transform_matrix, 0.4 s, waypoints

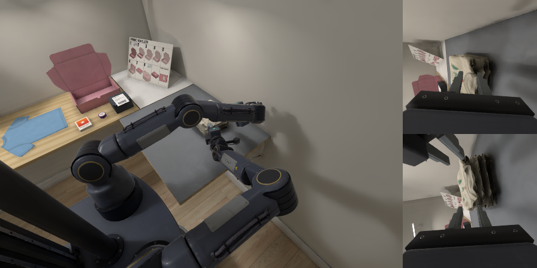R 553 227 903, 40 87 -28, -12 -26 -96, 33. L 687 228 919, 11 80 -59, -8 -59 -80, 32. Base. Camera 146 -313 1582, 38 58 -73, 79 -61 -7
right matrix: 0.911 -0.116 0.397 0.553 -0.413 -0.256 0.874 0.227 0.000 -0.960 -0.281 0.903; gripper: 0.033
left matrix: 0.991 -0.077 0.106 0.687 -0.131 -0.588 0.798 0.228 0.001 -0.805 -0.593 0.919; gripper: 0.032
base: 0.000 0.000 0.000

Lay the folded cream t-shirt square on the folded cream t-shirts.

right matrix: 0.911 -0.116 0.396 0.549 -0.413 -0.256 0.874 0.220 0.000 -0.960 -0.281 0.906
left matrix: 0.991 -0.076 0.107 0.685 -0.131 -0.588 0.798 0.220 0.002 -0.805 -0.593 0.923
